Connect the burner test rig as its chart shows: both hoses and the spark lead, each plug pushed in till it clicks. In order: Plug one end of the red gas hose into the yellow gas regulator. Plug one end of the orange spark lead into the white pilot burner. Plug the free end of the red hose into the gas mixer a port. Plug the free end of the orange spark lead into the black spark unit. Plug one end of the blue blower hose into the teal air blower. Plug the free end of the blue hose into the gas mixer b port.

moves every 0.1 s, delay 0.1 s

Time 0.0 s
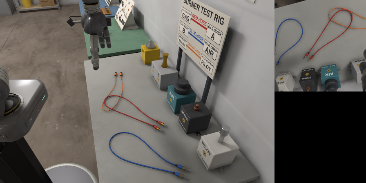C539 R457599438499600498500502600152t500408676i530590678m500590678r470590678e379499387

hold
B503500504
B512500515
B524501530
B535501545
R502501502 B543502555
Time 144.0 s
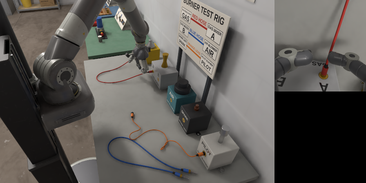C539 R503673514503600500452502588022t500476658i530624657m500522660r470621660e469528455

R495499455499483501500
R494500457499483500500
R493501458499483500500
R493501457499484501500
R493500456499484501500
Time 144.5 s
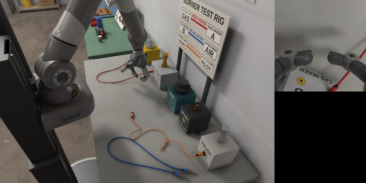C539 R500673489503600500426502567022t500476658i530625657m500522660r470622660e471520441

R493500456500483500500
R492501457500483500500
R493501458499483500500
R495499460499484501500
R500498462499484501500
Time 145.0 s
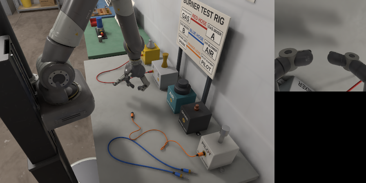C539 R496674465503600501408502539022t500476658i530625657m500522660r470622660e471514427

R504500464500483500500
R504504464500483500500
R500510461499485501500
R495518463499488502500
R490523468499491502500
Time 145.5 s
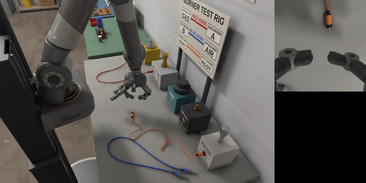C539 R496676444501600501400501509022t500476658i530625657m500522660r470622660e476515415

R487522477498494502500
R488516485498496501500
R493509492
hold
hold
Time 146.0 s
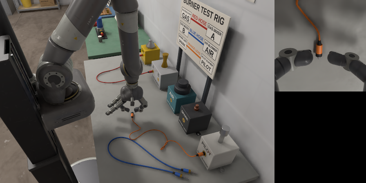C539 R490685435499600499400498500022t500476658i530625657m500522660r470622660e480518420

hold
R500510499
R500520498
R501524499
R501523500500499500500
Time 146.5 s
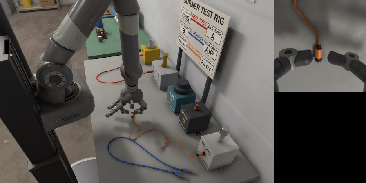C539 R490691434498600499400498500022t500476658i530625657m500522660r470622660e485524427

R499519499
R499514499
R500507500
hold
hold
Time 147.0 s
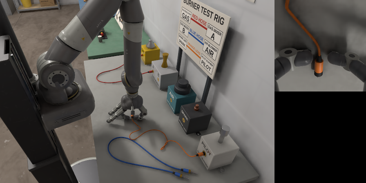C539 R490699434498600499400498499022t500476658i530625657m500522660r470622660e488530434

Rt500504500m500496500r500503497
R500500501t500505500m500495500
Rm500495500
Rt500504500m500495500
Rt500503500m500495500
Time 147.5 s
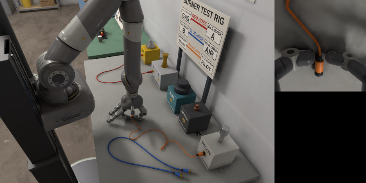C539 R490699434498600499400498499013t500480658i530625657m500517660r470621660e488530434

Rt500503500m500495500
Rt500504500m500495500
Rt500504500m500495500
Rt500504500m500495500
Rt500504500m500496500
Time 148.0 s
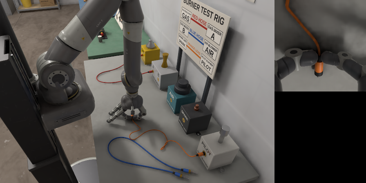C539 R490699434498600499400498499002t500485658i530625657m500510660r470621661e488530434

Rt500500499m500498498
Rt500503497i500497502m500494496r500501499
R501499500i500495504m500493496r500499500
R504492501t500504498
R508483504i500495504
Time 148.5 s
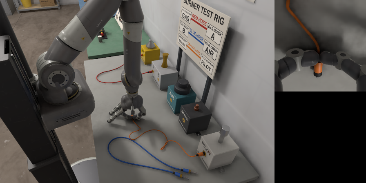C539 R491698435498600499400498499000t500486658i530621660m500508660r470617663e487529432

R514474508t500504498i500495504m500493497r500503497
R521468510500502500500t500505498m500493496e492479456
R528466502500509500500i500497502m500492496r500504496e489481456
R530468491500517500500t500506497i500497502m500491495e488484461
R526478479500524500500e492489470
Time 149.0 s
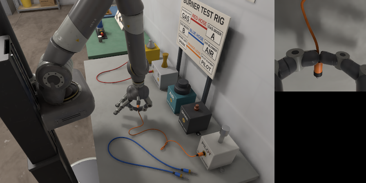C539 R502682436499600499400499509000t500486658i530615664m500508660r470614666e481518411

R521490471500528500500t500507496i500498502m500489494r500505496e496495480
R517497469499530500500e498498486
R517498470499530500500i500498502m500488493r500504497e500500489
R522499473499530500500t500508495m500487492e504502491
R530500476498530500500e508506493
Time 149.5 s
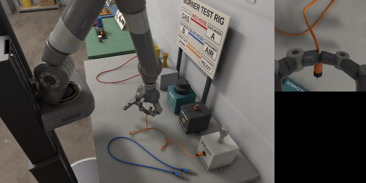C539 R512678421498600498420499560000t500486658i530613667m500508660r470615665e480517403

R536502479498529500500t500509495i500500499m500486491r500501499e512509495
R539505483498528500500
R540513490499524500500t500510494i500499500m500484490
R539519498499517499500i500496502r500501499
R532518503499510499500t500511494i500496503m500483489
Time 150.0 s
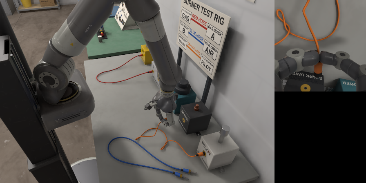C539 R532682412496600498460501592000t500487658i530612667m500508660r470613667e491526402

R523514505500505499500
R511507504t500511493i500498502m500482488
R503502501
Rt500512492i500497501m500480487r500503498
hold
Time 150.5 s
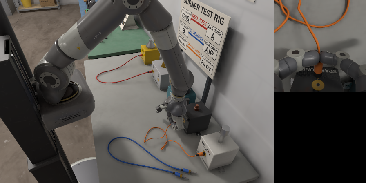C539 R541687413497600497467501594000t500487658i530607670m500508660r470611668e496531403

Rt500513492i500498501m500479486r500502498
R502500502
R504499503t500514491i500498501m500478485
R504499503500501500500i500498501m500477484r500495503
R504500503t500515491i500498501r500493504
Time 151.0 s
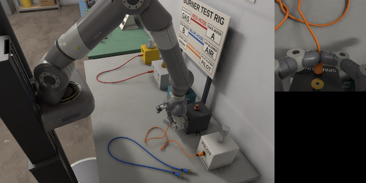C539 R542687414497600497467501594000t500487658i530604672m500508661r470612667e496531403

R505500503t500515490i500498501m500476483r500493505
R506500502t500516490m500475482r500494504
R506499502t500516489i500498501r500495503
R504498502t500517489i500498501m500474481r500498501
R503496503t500515490m500476483r500499500
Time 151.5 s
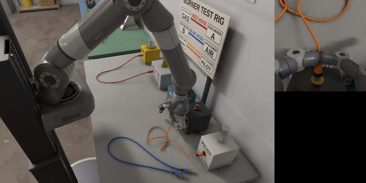C539 R544687415497600497468501595000t500487658i530601673m500508661r470603673e497532404

R504495503t500513492m500479486
R505495503t500511493i500502499m500482489
R507496503t500509494i500505498m500486491r500503498
R509497503t500510494i500506497m500485490r500505497
R510498504i500505497m500484490r500505497
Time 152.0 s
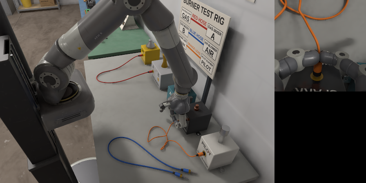C539 R545685415496600497468501595000t500487659i530604672m500507661r470604672e497532404

R512498504
Rt500511493m500483489
R509499503
R507499502t500512492m500482487
R505498502t500513492i500499501m500481487r500499500
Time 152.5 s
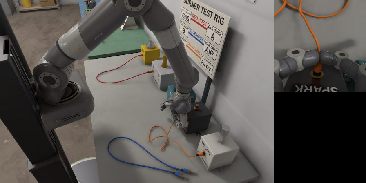C539 R546685416496600497468501595000t500487659i530607669m500507661r470607670e498533404

R504498501
R502498501t500514491i500498501m500480486r500498501
Ri500498501m500479485
R502499501
Rt500515490i500498501m500477484r500498501
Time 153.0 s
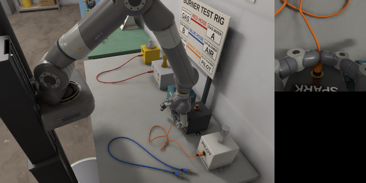C539 R546685416496600497468501595000t500487659i530604671m500507661r470604671e497532404

hold
Ri500498501m500477483r500498502
R501499501t500510492i500504498m500484487r500503499
R500499500t500499497i500512492m500499495r500512493
R499498500t500491500i500519487m500512499r500516489
R498496499t500489501i500517488m500515500r500515489
R495494498t500489500m500514501r500510491
R492493498t500495499m500506500
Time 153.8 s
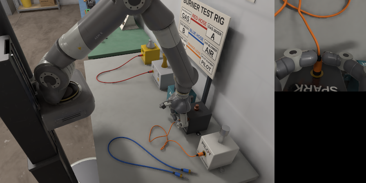C539 R545684415497600497468501595016t500479659i530624658m500518660r470621660e496531404

R487488496t500498499
R482483492i500502498r500503497
R478479481500504500500r500503497
R477479470500509501500r500503497
R483485461500513501500
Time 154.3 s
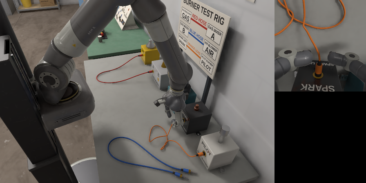C539 R536676409497600498472502596023t500476657i530623659m500522660r470619662e485521399

R492492455500516501500r500506495
R497498454500518501500
R498501454500518500500r500507493
R498501454500518500500r500503497
R497500453499518500500r500502498
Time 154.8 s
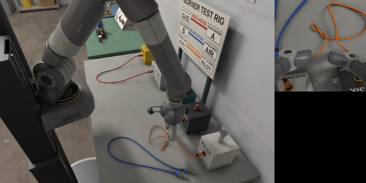C539 R531673385496600499504501600023t500476658i530623659m500522660r470623659e482519388

R498502453499518500500
R500505455500518500500r500504496
R503514458501516499500
R505523464501514498500
R509526476501510497500r500503497
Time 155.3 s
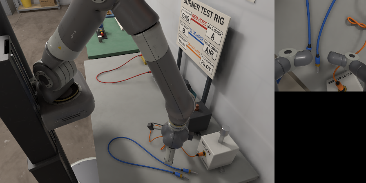C539 R531677361497600501536500593023t500476658i530623659m500522660r470622660e484525376

R511523488500505497500r500503497
R507513495500502498500
R503504499
Rr500503497
hold
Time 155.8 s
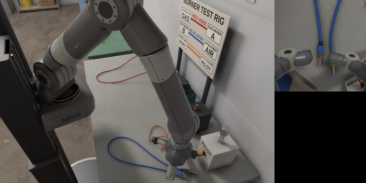C539 R535685355500600502543498590023t500476658i530623659m500522660r470621661e488530371

R500501501
R499508502r500503497
R499517503
R500523503r500503497e514514500
R500524502r500503497
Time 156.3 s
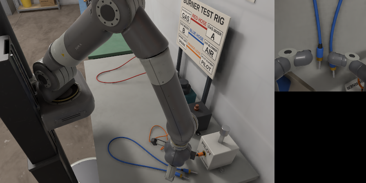C539 R534690356500600502543498590023t500476658i530623659m500522660r470619662e492534371

R499520502r500503497
R499514501r500503497
R500508500
Rr500506495
Rr500508493
